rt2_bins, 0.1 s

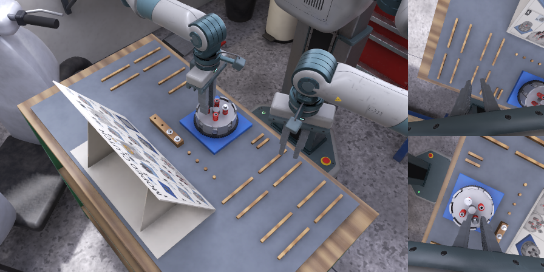R 508 10 102, 0 0 -100, 96 28 0, 22. L 488 288 160, 0 0 -100, 50 -87 0, 24. Camera 976 531 909, -39 -45 -81, -75 66 -1

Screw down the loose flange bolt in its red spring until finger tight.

0 128 127 130 128 128 128 210 128 128 128 128 128 128 208
